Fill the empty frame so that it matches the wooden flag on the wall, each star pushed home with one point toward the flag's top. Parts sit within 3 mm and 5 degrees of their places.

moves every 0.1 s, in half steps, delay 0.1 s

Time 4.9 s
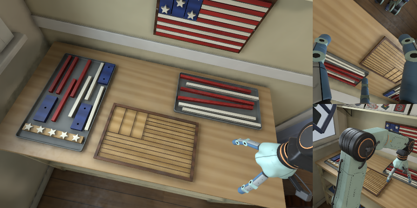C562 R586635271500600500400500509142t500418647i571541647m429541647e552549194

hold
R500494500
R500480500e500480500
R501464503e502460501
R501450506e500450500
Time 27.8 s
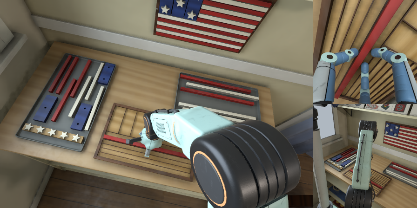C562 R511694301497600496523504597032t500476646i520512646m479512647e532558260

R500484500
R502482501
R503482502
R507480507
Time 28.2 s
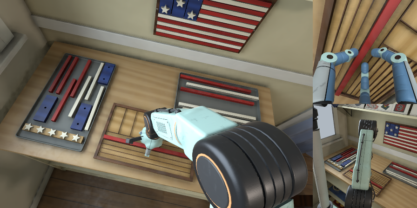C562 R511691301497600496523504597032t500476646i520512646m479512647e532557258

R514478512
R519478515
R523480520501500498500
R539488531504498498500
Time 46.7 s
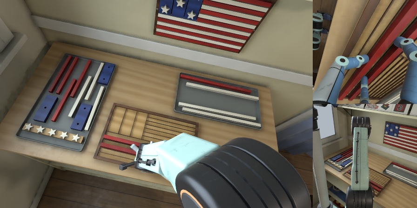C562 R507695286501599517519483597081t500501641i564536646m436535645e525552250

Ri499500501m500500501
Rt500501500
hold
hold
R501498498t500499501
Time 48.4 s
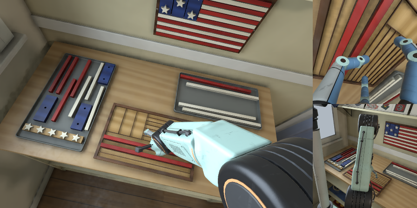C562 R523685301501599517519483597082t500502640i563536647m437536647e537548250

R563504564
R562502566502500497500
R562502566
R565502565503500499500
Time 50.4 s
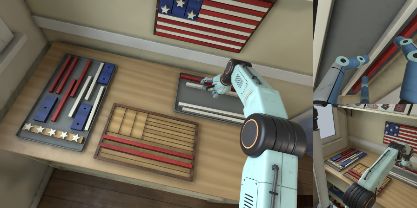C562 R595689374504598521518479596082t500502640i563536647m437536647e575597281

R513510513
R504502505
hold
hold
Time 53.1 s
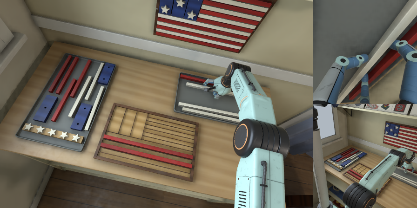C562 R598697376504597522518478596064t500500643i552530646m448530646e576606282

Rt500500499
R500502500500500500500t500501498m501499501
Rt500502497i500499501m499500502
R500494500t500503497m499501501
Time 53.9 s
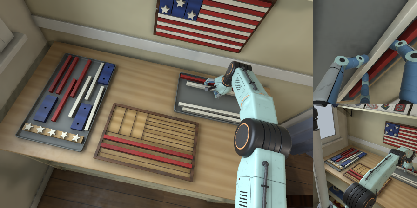C562 R598694376504597522518477596066t500501641i552530647m447531648e576604282

R494476494
R493474493
R491474492
R478474483t500499499i500501499m503497500
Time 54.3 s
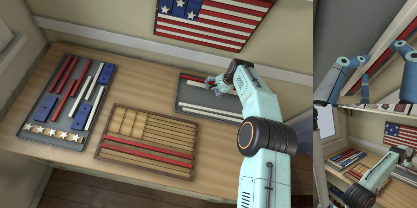C562 R597690375504597522518477596068t500503641i552529647m445532647e576599281

R467474471
R460472466t500499500
R457474467i501500500
R449484458
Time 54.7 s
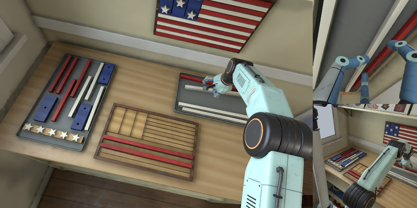C562 R589683369504597523518477596065t500502640i551530646m448530647e571583277

R440496450
R433500445496500502500
R430500443
R430500446496500502500
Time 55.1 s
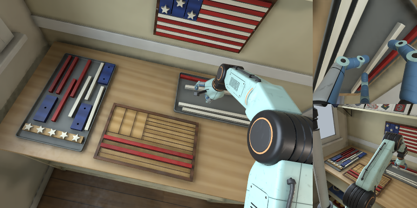C562 R576682358504598522518478596065t500502641i552530646m448530647e564571272

R429500445498502503500
R430498443498502503500
R431498444496500502500
R433498445
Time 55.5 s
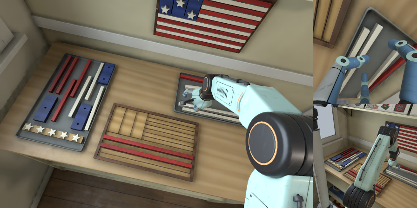C562 R560682345502598520519479596065t500502641i552530646m448530647e556562267

R433498445496500502500
R435498447
R436500448498500503500
R435500447498500503500
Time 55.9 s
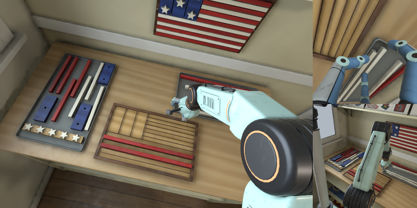C562 R547682335502598519519481596065t500502641i552530646m448530647e551557263

R433498445496500502500
R431496444496500502500
R431498444
R433496445498500503500
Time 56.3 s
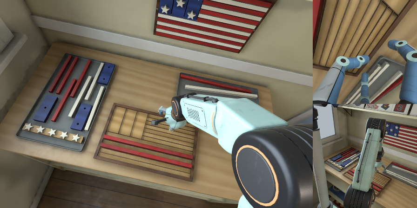C562 R530681321500598517520483597065t500502641i552530646m448530647e542552256

R435496447
R435498447496500502500
R435500447
R433500445498500503500
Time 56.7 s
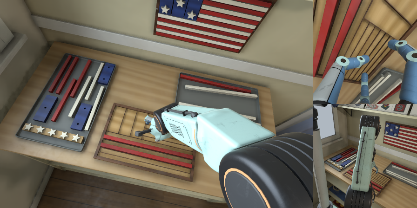C562 R518681310499599516520484597065t500502641i552530646m448530647e537549252

R435500447498500503500
R448506455
R461514469
R467516473
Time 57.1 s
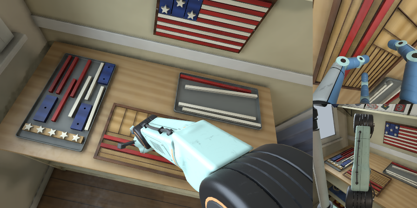C562 R503681299498599515520486597065t500502641i552530646m448530647e529548247

R469516474
R478512483
R490508493
R497508498
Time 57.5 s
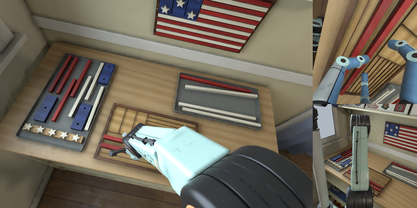C562 R497684294498599515520486597065t500502641i552530646m448530647e525549247

R498508496
hold
R498502499
hold
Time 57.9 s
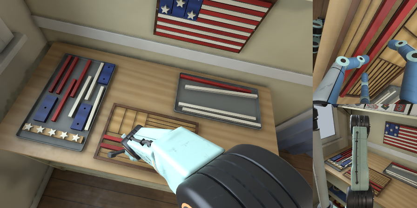C562 R497686294497599515520486597065t500502641i552530646m448530647e525550247

hold
Ri505503500m494504500
Ri504503500m495503500
Ri504503500m495503500
Ri503502500m496502500
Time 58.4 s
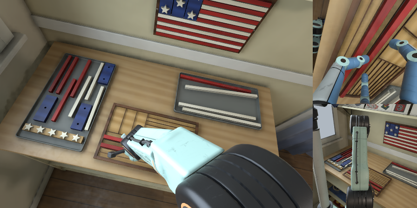C562 R497686294497599515520486597072t500502641i556532647m443532647e525550248

Ri503502500m497502500
Ri503502500m497502500
Ri503502500m497502500
Ri503501500m497502500
Ri503501500m497502500
Ri503501500m497502500
Ri503502500m497502500
Ri503502500m497502500
R505500503i503502500
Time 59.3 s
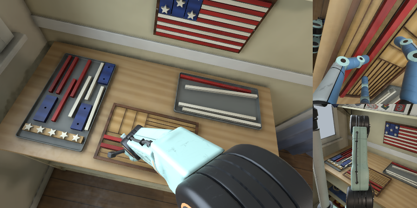C562 R497686294497599515520486597085t500502641i564537647m435538647e525550248

R530500523
R559498542501500498500
R569498551501498498500
R571500555
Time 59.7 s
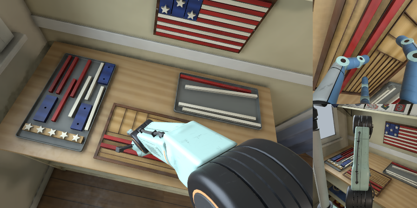C562 R507685301498599515519486597088t500502641i566538647m433538647e531550251

R571502555501498498500
R570500554504498498500
R571500552504498498500
R574502552
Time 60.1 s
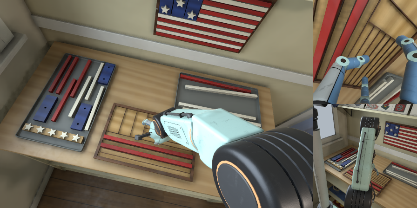C562 R523686313498599516518484597088t500502641i566538647m433538647e539552256

R576504551502498497500
R573504549
R572502551502498497500
R574500552
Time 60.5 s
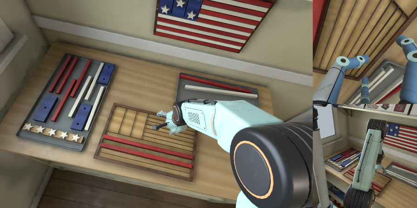C562 R539687324500599517516483597088t500502641i566538647m433538647e547556261

R574500552503498499500
R575502550503498499500
R574500552502498497500
R569500551502498497500
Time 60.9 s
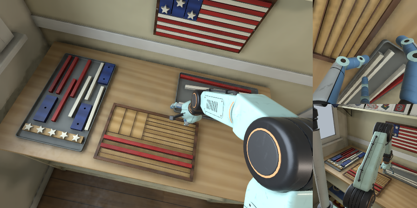C562 R554687334500598518515482597087t500502641i566538647m433538647e554559264

R569500551504498498500
R571502552
R571500552501498498500
R571500552502498497500
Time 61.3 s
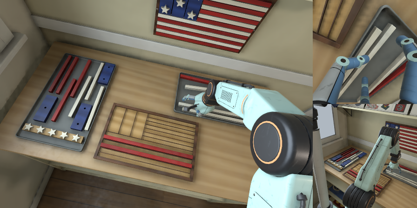C562 R571687347501598519513481597087t500502641i566538647m433538647e564568270

R571500552504498498500
R571500552
R570502550501498498500
R572504551502498497500
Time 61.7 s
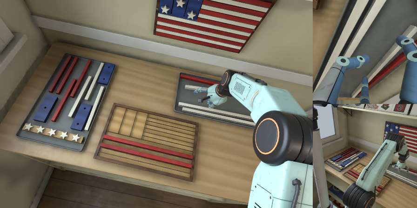C562 R587687358501598520511480597088t500502641i566538647m433538647e572578275

R572502551504498498500
R572504551504498498500
R564512545
R556520538
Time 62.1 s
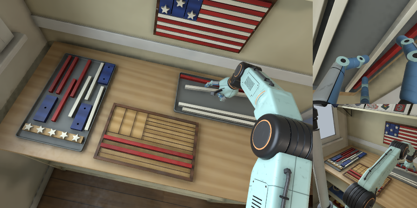C562 R602688369502598522510478597087t500502641i566538647m433538647e579593279

R534516525
R517510511
R505504503
hold
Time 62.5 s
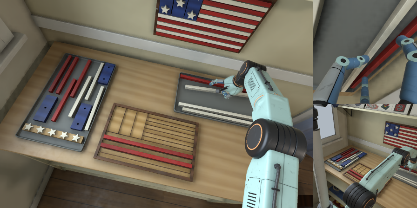C562 R607690372502598522509478597087t500502641i566538647m433538647e582601280

hold
R497508501
R496516502
R496518502
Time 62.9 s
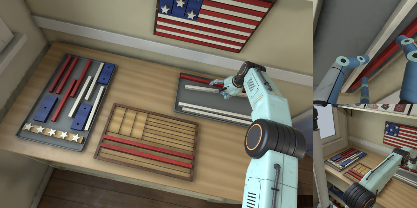C562 R607692373502597522510478597087t500502641i566538647m433538647e582602280

R496516502
R499516502
R500518500
R500516500m501499500
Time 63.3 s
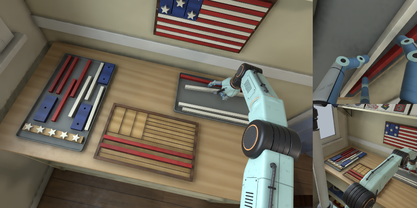C562 R607695373503597523509477597089t500502641i566538647m432540646e581604281

R500516500m503496501
R500512493493500503500m505493502
R498508484488502504500
R497496486488502504500
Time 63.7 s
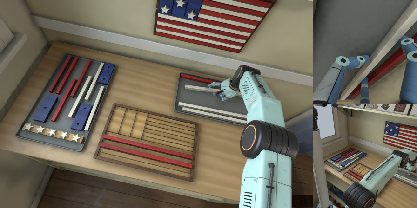C562 R606697372503598519510481598086t500502641i566538647m435536647e581606281

R494494484488502504500
R494496484487502501500
R496496485487502501500
R494496487487502501500
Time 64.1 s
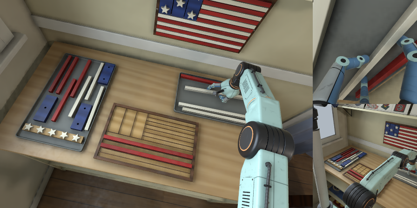C562 R605696368501599510512490599085t500502641i566538647m436535647e581610282

R496496485487502501500
R494498484489502502500
R494496484489502502500
hold
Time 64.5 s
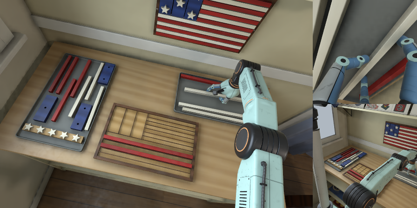C562 R604695365500600501513499599085t500502641i566538647m436535647e581614282

R499500497497502501500
hold
hold
Rt500490506i497498500m504499500
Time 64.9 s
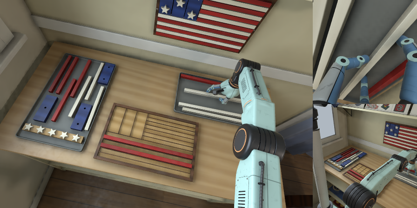C562 R604695364500600500514500599085t500502641i566538647m436535647e581615282

Rt500493501i489494503m512495502
Rt500494500i489494503
Rt500494499i489494502m511495501
Rt500491502i489494502m511494501
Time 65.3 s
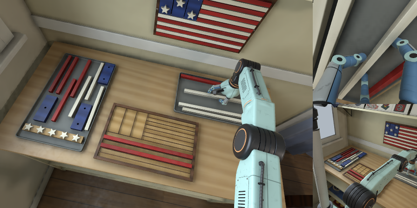C562 R604695364500600500514500599071t500494642i555532649m447530649e581615282

Rt500490503i489494501m511494501
Rt500489503i489494501m511494500
Rt500489502i489494500m511494499
Rt500491502i490493500m511494499
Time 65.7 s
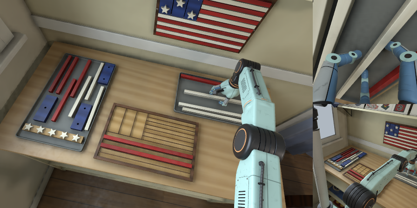C562 R604695364500600500514500599062t500482645i544526650m459524649e581615282

Rt500495501i490493499m510494499
Ri490494499m509495499
Ri490494498m509495499
Ri490494498m508495499
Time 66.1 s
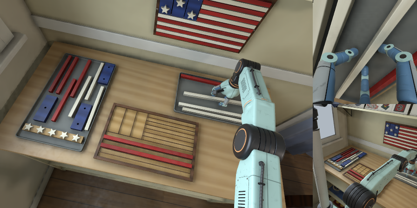C562 R604695364500600500514500599048t500476647i532518649m470518648e581615282

Ri490494498m508495499
Ri492495498m507496499
hold
Ri497499499
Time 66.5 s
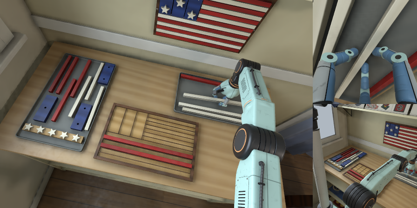C562 R604695364500600500514500599032t500475647i521512647m479512647e581615282

hold
hold
R504500501500498500500
R507498500
R506498502
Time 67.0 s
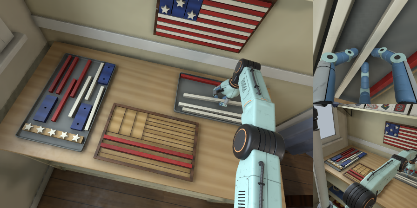C562 R604695364500600500514500599031t500475647i520512647m480512647e581616282

hold
hold
R500500500
hold
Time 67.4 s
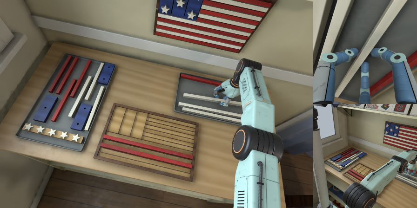C562 R605695364500600500513500599031t500475647i520512647m481512647e581617282

Rt500505500i496497500m504497500
hold
Rt500506500i496498500
Rt500503499i496498499m505497498
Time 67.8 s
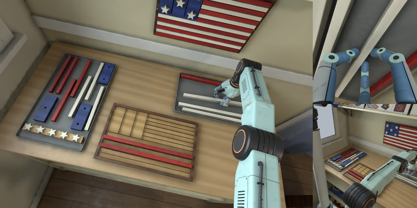C562 R605695364500600500513500599025t500479647i517510647m483510647e581617282

Rt500509495i489494494m512493493
Rt500514493i484490490m517490489
Rt500512494i489492493m511491493
Rt500515493i493491495m507491495
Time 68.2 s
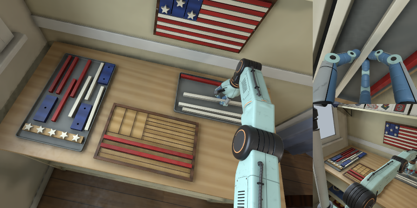C562 R605695364500600500513500599011t500481646i507508643m493508642e581617282

Rt500514493i491491494m509491494
hold
Ri492492494
R500498500t500513494i493492495m507491495
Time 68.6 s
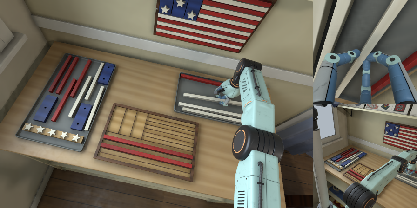C562 R605695364500600500513500599010t500481646i507508643m494508642e581617282

R501494498
R501488498t500512494i494493495m506492495
R500484500t500512495i495493496m505492496
R500484500t500511495
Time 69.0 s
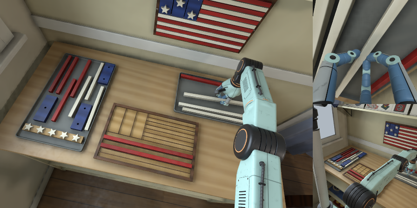C562 R605693364500600500513500599010t500481646i507508643m494508643e581615282

R496478495i496493496
R493472493t500511495m504493496
R493480496i497494497
R497494498
